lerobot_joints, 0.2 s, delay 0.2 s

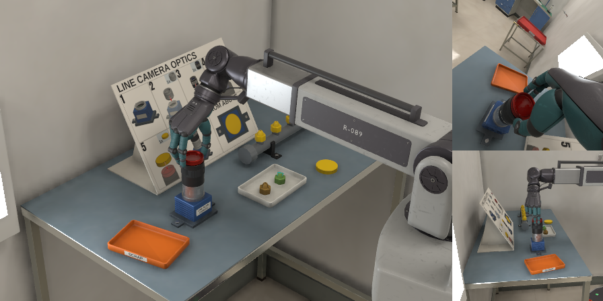R joints 12 92 111 37 -88 -84, 648 -9 168, 0 0 -100, 31 95 0, 52, tips 15 13 122, 24 82 123, 6 78 123, -8 31 78, -18 33 70. Torso joints 697. Camera -174 1270 1079, 43 -75 -51, -87 -50 1
{"j1.pos": 11.8, "j2.pos": 92.1, "j3.pos": 111.5, "j4.pos": 37.0, "j5.pos": -88.0, "j6.pos": -83.9, "grip.pos": 56, "thumb_x.pos": 15.1, "thumb_y.pos": 13.2, "thumb_z.pos": 122.2, "index_x.pos": 23.8, "index_y.pos": 82.1, "index_z.pos": 123.1, "middle_x.pos": 6.4, "middle_y.pos": 78.0, "middle_z.pos": 123.1, "ring_x.pos": -8.3, "ring_y.pos": 31.3, "ring_z.pos": 78.2, "little_x.pos": -18.2, "little_y.pos": 32.5, "little_z.pos": 70.1, "t1.pos": 696.6}

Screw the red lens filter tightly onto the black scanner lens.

{"j1.pos": 11.7, "j2.pos": 92.1, "j3.pos": 111.6, "j4.pos": 37.0, "j5.pos": -88.0, "j6.pos": -83.9, "grip.pos": 51, "thumb_x.pos": 15.1, "thumb_y.pos": 12.6, "thumb_z.pos": 122.3, "index_x.pos": 23.8, "index_y.pos": 73.8, "index_z.pos": 123.1, "middle_x.pos": 6.4, "middle_y.pos": 76.4, "middle_z.pos": 122.3, "ring_x.pos": -8.3, "ring_y.pos": 31.2, "ring_z.pos": 77.9, "little_x.pos": -17.9, "little_y.pos": 32.8, "little_z.pos": 70.6, "t1.pos": 696.6}
